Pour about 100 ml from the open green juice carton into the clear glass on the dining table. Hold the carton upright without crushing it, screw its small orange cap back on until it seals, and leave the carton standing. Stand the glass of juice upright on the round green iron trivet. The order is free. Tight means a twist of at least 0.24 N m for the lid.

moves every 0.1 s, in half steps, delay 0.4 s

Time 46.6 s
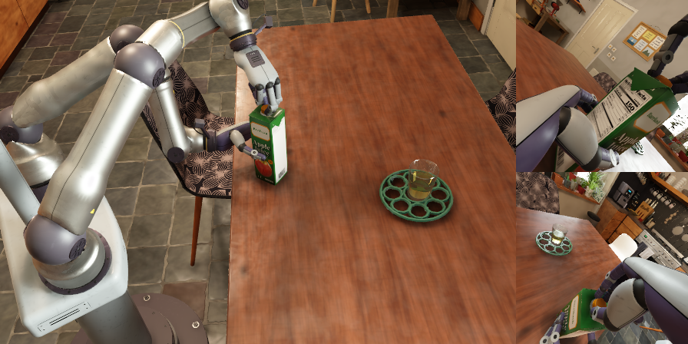C544 R492678489501600501547500412016t518534637i524565637m506568637r489528571 L490710490581517444443501418062t516491637i526412638m505412637r485412634

hold
Lt499462493r502505500
Rt501539482i499482492m500480490
Rt500520494i499491497m500490496
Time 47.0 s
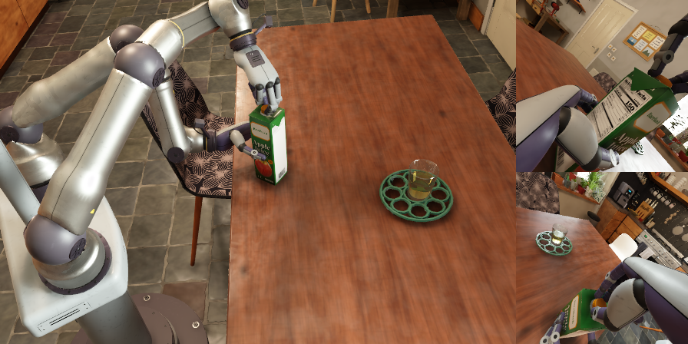C544 R492678489501600501547500412016t517534637i524565638m505568637r489528571 L490710490581517444443501418062t516491637i526412638m505412637r485412634

Rt500499500i500501500m500501500 Lr502506499
hold
Rt500499500i500501500m500502500
Rt500499500i500502500m500502500
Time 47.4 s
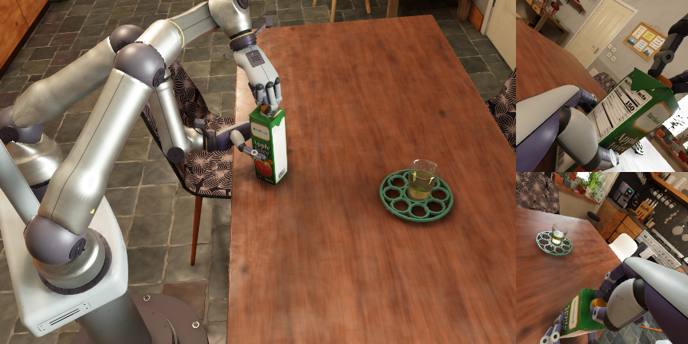C544 R492678489501600501547500412016t517534637i524566638m505568637r489528571 L490710490581517444443501418062t516491637i526412638m505412637r485412634

Rt500498500i500503500m500503500
Rt500492499i501511499m500509500r500500507
Rm500509500r500501512
Ri501507500m500505500r500501512
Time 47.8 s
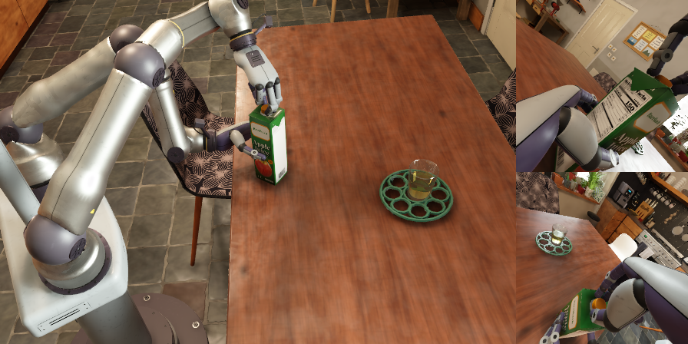C544 R492678489501600501547500412022t517531637i524568638m506571637r489528571 L490710490581517444443501418062t516491637i526412638m506412637r485412634

Rt499499500r500502510
R498502499m500499500
R497504497r500501504
R497504497499486502500r500501502
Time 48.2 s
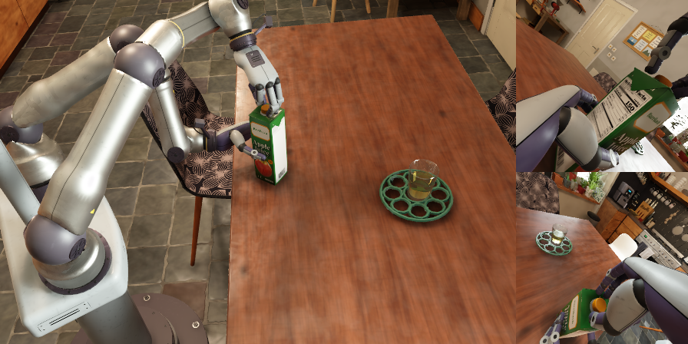C544 R492678489501600501547500412037t517525636i525577638m505579638r489528577 L490710490581517444443501418062t516491637i526412638m505412637r485412634

R498502499499462502500
R499500502500438500500
R499500502500418500500
R500500500500408500500
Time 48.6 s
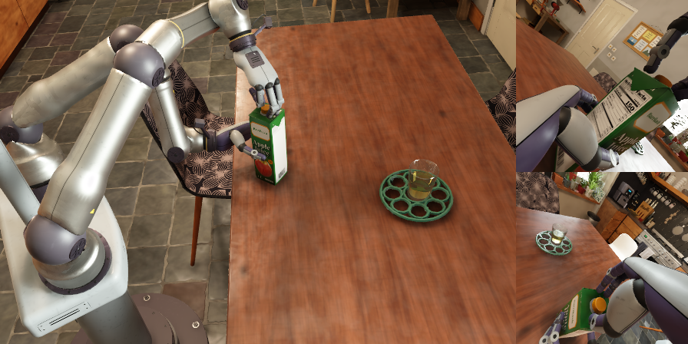C544 R492678489501600501547500412039t516523636i525579638m506579637r489530587 L490710490581517444443501418062t516491637i526412638m505412637r485412634

R500500500502406501500
R500500500502404501500
R500500500502404501500
R501500498502406501500
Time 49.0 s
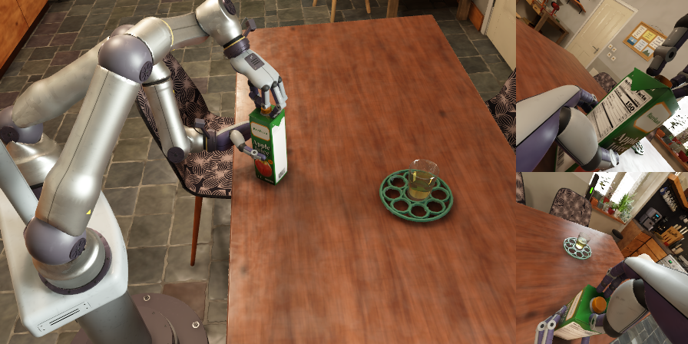C544 R492679490500600500580500439039t516523636i525579638m505579637r489531588 L490710491581517444443501418062t516491637i526412638m505412637r485412634

R500500500502406501500
R500498500502416501500
R503498499504434501500
R503498499504446501500
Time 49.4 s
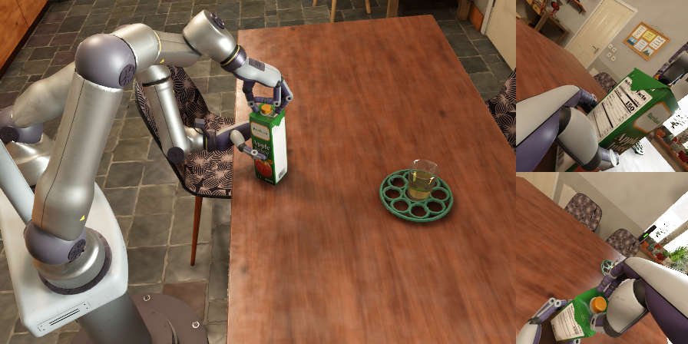C544 R491679490499600500600501506039t516523636i525579638m506579637r489531588 L490710490581517444443501418062t516491637i526412638m505412637r485412634

R503498499502450501500
R503500499500450500500
R500502500500450500500 Lr502505499
R498502499500450500500 Lr502505499
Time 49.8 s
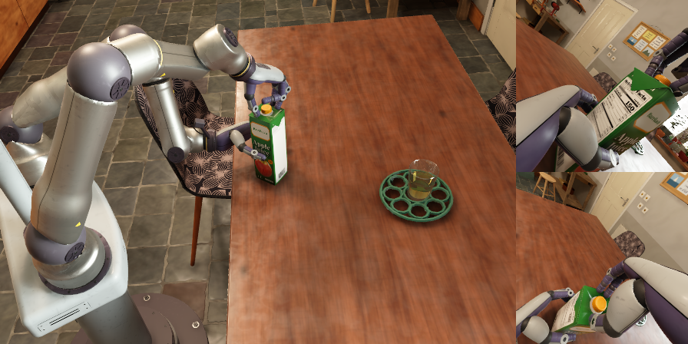C544 R491679490499600499578501562039t516523636i525579638m505579637r489531588 L490710491581517444443501418062t516491637i526412638m506412637r485412634

R500502500499448502500 Lr502505499
R500500500499436502500 Lr502505500
R498500499499426502500 Lr502505500
R497502501500430500500 Lr502505500
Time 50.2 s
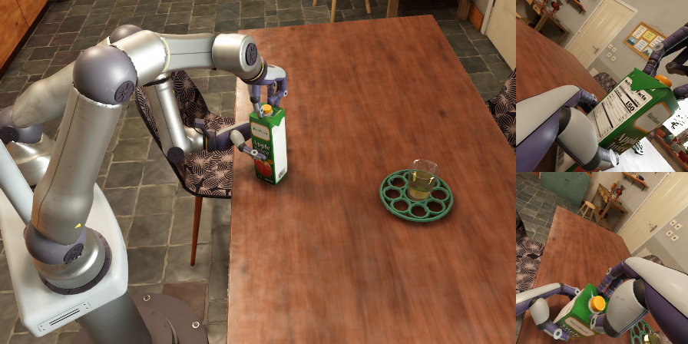C544 R491679490499600500550500587039t516523636i525579638m505579637r489531588 L490710490581517444443501418062t516491637i526412638m506412637r485412634

R500502500500442500500 Lr502506499
R501502498499464502500
hold
hold
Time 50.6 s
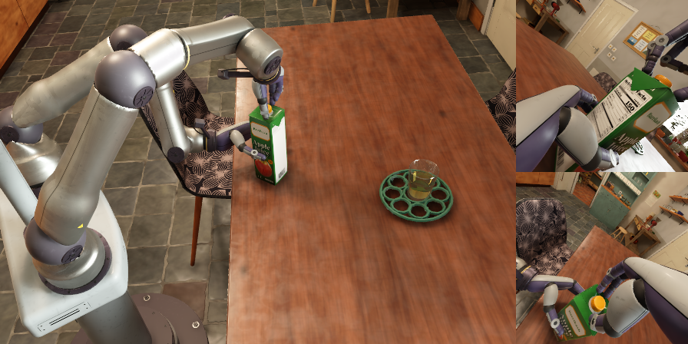C544 R490679490499600499506501600039t516523636i525579638m506579637r489531588 L490710490581517444443501418062t516491637i526412638m506412637r485412634

Ri500498500
Rt500504500i499494500m500496500
Lr502506499
Rt500504500i499494500m500496500 Lr502506499
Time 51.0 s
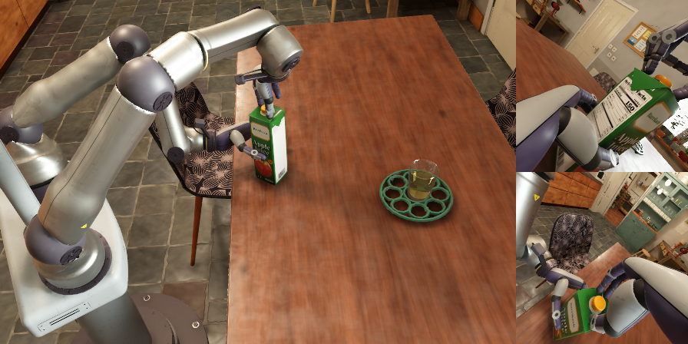C544 R490679490500600499478500597039t516523636i525579638m505579637r489531588 L490710490581517444443501418062t516491637i526412638m506412637r485412634

Rt500503500i499494499m500496500 Lr502506499
Rt500503500i499494499m500496500 Lr502506499
Rt500503500i500495500m500496500 Lr502506499
Rt500504500i500501500m500496500 Lr502506499
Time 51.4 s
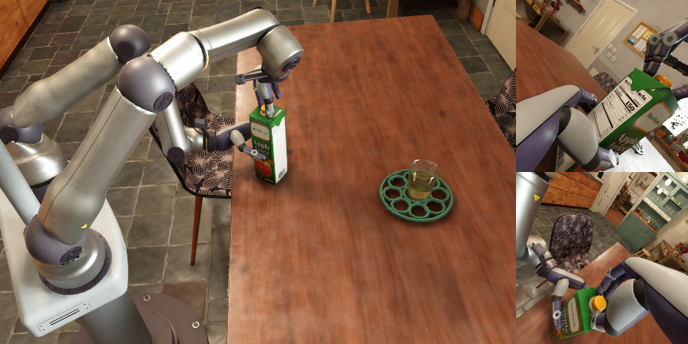C544 R490679490499600499478501598032t516526636i525574638m506576637r489531588 L490710491581517444443501418062t516491637i526412638m505412637r485412634

Rt500504500m500496500 Lr502505499
Rt500499500m500496500 Lr502505499
Rm500496500 Lr502505500
R500500500500512500500t501511497i500494499m500496498r500500499 Lr502505500
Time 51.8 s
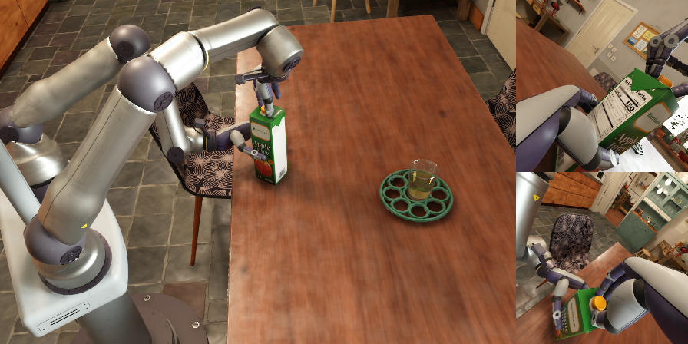C544 R490679490499600499478501598024t517530637i524569638m505571637r489531588 L490710490581517444443501418062t516491637i526412638m506412637r485412634

R500500500500528500500t502526492i499487496m500489494r500499495 Lr502506500
R500500500500550500500t502526492m500489494 Lr502506499
R500500500500570500500t503527491i499487496m500487494r500499495 Lr502506499
R500500500500572500500t504531488i499485495m500486493r500499495 Lr502506499
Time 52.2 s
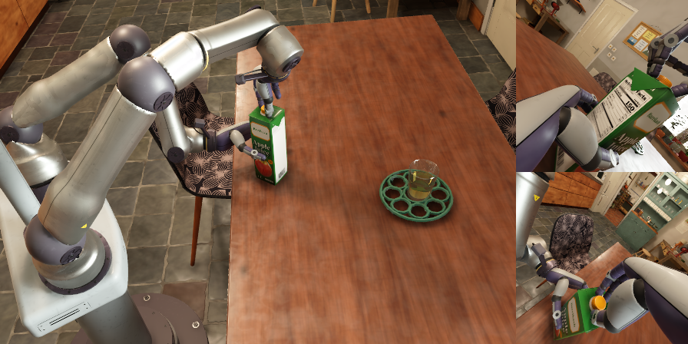C544 R490679490499600499478501598023t517530637i524571638m505568638r489531588 L490710490581517444443501418062t516491637i526412638m506412637r485412634

R500500500499562497500t504535485i499482493m500484491r500499495 Lr502506499
R500500500499554497500t504538482i498480492m500482490r500499495 Lr502506499
R502500501501552498500t504538482r500499495 Lr502506499
R501500503501550498500r500499495 Lr502506499
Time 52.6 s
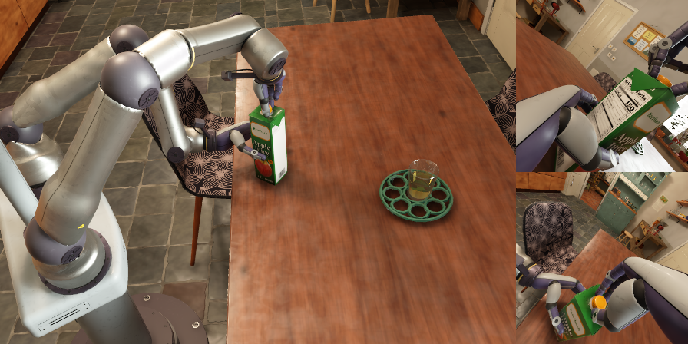C544 R490679490498600499513501599018t517533636i524569637m506567637r489530583 L490710491581517444443501418062t516491637i526412638m505412637r485412634

R499500502500548500500r500500495 Lr502506499
R499500502500552500500m500482491r500500495 Lr502506499
R501500503501560498500 Lr502506499
R501500503501568498500 Lr502506499
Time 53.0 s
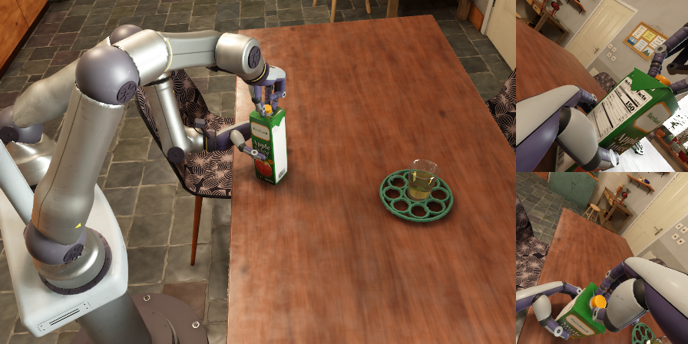C544 R491679490498600499553501585017t517534636i524569637m505567637r489528577 L490710491581517444443501418062t516491637i526412638m506412637r485412634

R502500501501564498500 Lr502506499
R502500501500554500500 Lr502506499
R502500501500544500500 Lr502506499
R502500501500540500500 Lr502506499
